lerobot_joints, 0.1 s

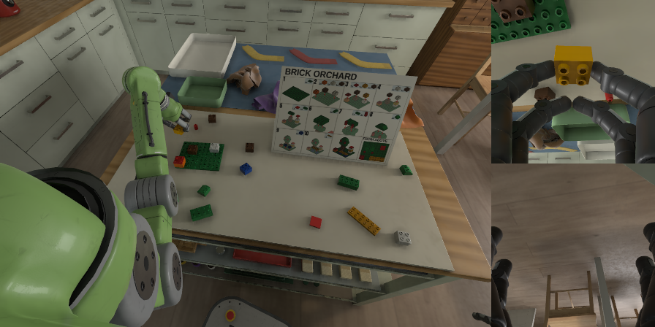R joints 52 -13 38 92 122 136 67, 306 -527 824, 3 -21 -98, 99 12 0, 126, tips 18 -74 147, 18 74 147, -18 74 147, -18 -74 147. L joints 37 10 60 48 53 -119 -78, 575 499 955, 41 4 -91, -9 100 1, 27, tips 18 21 146, 18 -22 146, -18 -9 142, -18 8 142. Torso joints 675. Base. Head 24 52. Camera 102 30 1515, 56 25 -79, 40 -92 0
{"right_j1.pos": 52.0, "right_j2.pos": -13.2, "right_j3.pos": 38.5, "right_j4.pos": 92.4, "right_j5.pos": 122.4, "right_j6.pos": 136.4, "right_j7.pos": 67.2, "right_grip.pos": 100, "right_thumb_x.pos": 18.4, "right_thumb_y.pos": -73.9, "right_thumb_z.pos": 146.7, "right_index_x.pos": 18.4, "right_index_y.pos": 73.7, "right_index_z.pos": 146.7, "right_middle_x.pos": -18.4, "right_middle_y.pos": 73.7, "right_middle_z.pos": 146.7, "right_ring_x.pos": -18.4, "right_ring_y.pos": -73.7, "right_ring_z.pos": 146.7, "left_j1.pos": 36.6, "left_j2.pos": 10.4, "left_j3.pos": 60.2, "left_j4.pos": 47.6, "left_j5.pos": 52.5, "left_j6.pos": -119.1, "left_j7.pos": -77.6, "left_grip.pos": 21, "left_thumb_x.pos": 18.4, "left_thumb_y.pos": 20.7, "left_thumb_z.pos": 146.4, "left_index_x.pos": 18.4, "left_index_y.pos": -21.8, "left_index_z.pos": 146.3, "left_middle_x.pos": -18.4, "left_middle_y.pos": -8.6, "left_middle_z.pos": 142.1, "left_ring_x.pos": -18.4, "left_ring_y.pos": 7.5, "left_ring_z.pos": 142.2, "t1.pos": 675.1, "forward.pos": 0.0, "left.pos": 0.0, "turn_left.pos": 0.0, "pan.pos": 23.5, "tilt.pos": 52.1}

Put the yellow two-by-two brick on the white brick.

{"right_j1.pos": 52.0, "right_j2.pos": -13.2, "right_j3.pos": 38.5, "right_j4.pos": 92.3, "right_j5.pos": 122.5, "right_j6.pos": 136.4, "right_j7.pos": 67.2, "right_grip.pos": 100, "right_thumb_x.pos": 18.4, "right_thumb_y.pos": -73.8, "right_thumb_z.pos": 146.7, "right_index_x.pos": 18.4, "right_index_y.pos": 73.6, "right_index_z.pos": 146.7, "right_middle_x.pos": -18.4, "right_middle_y.pos": 73.6, "right_middle_z.pos": 146.7, "right_ring_x.pos": -18.4, "right_ring_y.pos": -73.6, "right_ring_z.pos": 146.7, "left_j1.pos": 28.1, "left_j2.pos": 0.8, "left_j3.pos": 67.4, "left_j4.pos": 52.3, "left_j5.pos": 47.9, "left_j6.pos": -120.4, "left_j7.pos": -63.2, "left_grip.pos": 9, "left_thumb_x.pos": 18.4, "left_thumb_y.pos": 10.2, "left_thumb_z.pos": 142.8, "left_index_x.pos": 18.4, "left_index_y.pos": -7.0, "left_index_z.pos": 141.4, "left_middle_x.pos": -18.4, "left_middle_y.pos": -7.7, "left_middle_z.pos": 141.5, "left_ring_x.pos": -18.4, "left_ring_y.pos": 7.1, "left_ring_z.pos": 141.7, "t1.pos": 675.1, "forward.pos": 0.1, "left.pos": 0.2, "turn_left.pos": 0.0, "pan.pos": 23.7, "tilt.pos": 52.1}
